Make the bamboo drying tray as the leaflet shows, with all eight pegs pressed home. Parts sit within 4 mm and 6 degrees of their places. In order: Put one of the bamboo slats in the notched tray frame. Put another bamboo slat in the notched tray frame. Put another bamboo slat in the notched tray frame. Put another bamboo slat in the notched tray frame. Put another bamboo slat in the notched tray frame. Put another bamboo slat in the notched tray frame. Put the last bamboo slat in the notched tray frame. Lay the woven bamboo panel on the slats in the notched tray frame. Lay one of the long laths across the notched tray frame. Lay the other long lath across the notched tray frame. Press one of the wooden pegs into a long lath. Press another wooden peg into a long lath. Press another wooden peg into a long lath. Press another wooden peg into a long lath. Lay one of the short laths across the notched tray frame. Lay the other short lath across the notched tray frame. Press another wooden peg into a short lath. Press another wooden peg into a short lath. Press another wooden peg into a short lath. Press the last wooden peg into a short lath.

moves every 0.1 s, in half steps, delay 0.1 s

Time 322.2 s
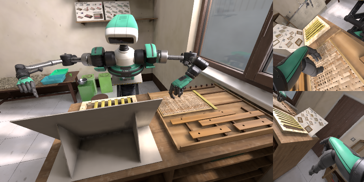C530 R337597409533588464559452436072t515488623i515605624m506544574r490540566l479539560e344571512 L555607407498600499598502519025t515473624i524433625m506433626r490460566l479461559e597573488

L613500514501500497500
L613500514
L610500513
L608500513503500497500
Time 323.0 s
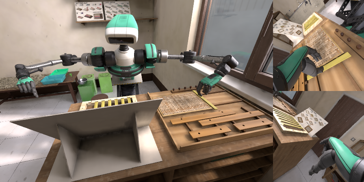C530 R337597409533588464559452436072t515488623i515605624m506544574r490540566l479539560e344571512 L597609413499600500598501519025t515473624i524433625m506433626r490460566l479461559e597572492

L505522502
L500510500
hold
hold
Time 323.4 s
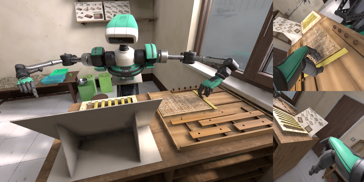C530 R337597409533588464559452436072t515488623i515605624m506544574r490540566l479539560e344571512 L599613413500600500598500519025t515473624i524433625m506433626r490460566l479461559e597573492

hold
hold
hold
hold
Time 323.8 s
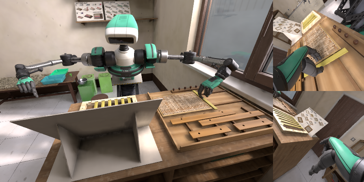C530 R337597409533588464559452436072t515488623i515605624m506544574r490540566l479539560e344571512 L599613413500600500598500519025t515473624i524433625m506433626r490460566l479461559e597573491

hold
hold
hold
hold
